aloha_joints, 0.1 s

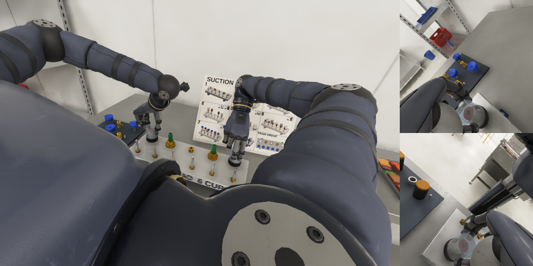R joints 94 26 -107 67 121 -108 -143, 519 -197 107, 0 0 -100, -100 -7 0, 36, tips 15 20 124, 23 72 125, 6 71 125, -10 40 64, -21 39 58. L joints 101 20 -111 98 78 -103 147, 527 133 107, 0 0 -100, -33 -94 0, 36, tips 15 -21 124, 24 -71 125, 7 -72 125, -10 -40 62, -21 -39 56. Torso joints 705. Base. Camera 20 -189 489, 81 21 -55, 30 -95 8
[1.755, 0.343, -1.940, 1.709, 1.357, -1.792, 2.564, 0.37, 0.015, -0.021, 0.124, 0.024, -0.071, 0.125, 0.007, -0.072, 0.125, -0.010, -0.040, 0.062, -0.021, -0.039, 0.056, 1.647, 0.454, -1.866, 1.169, 2.118, -1.888, -2.502, 0.37, 0.015, 0.020, 0.124, 0.023, 0.072, 0.125, 0.006, 0.071, 0.125, -0.010, 0.040, 0.064, -0.021, 0.039, 0.058, 0.705, 0.000, 0.000, 0.000]

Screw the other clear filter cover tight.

[1.799, 0.425, -1.982, 1.867, 1.194, -1.641, 2.310, 0.22, 0.016, -0.041, 0.119, 0.022, -0.060, 0.123, 0.006, -0.061, 0.122, -0.010, -0.040, 0.059, -0.020, -0.040, 0.055, 1.632, 0.544, -1.837, 1.186, 2.230, -1.753, -2.191, 0.22, 0.016, 0.035, 0.122, 0.022, 0.064, 0.124, 0.006, 0.062, 0.123, -0.010, 0.040, 0.061, -0.020, 0.039, 0.055, 0.705, 0.000, 0.000, 0.000]
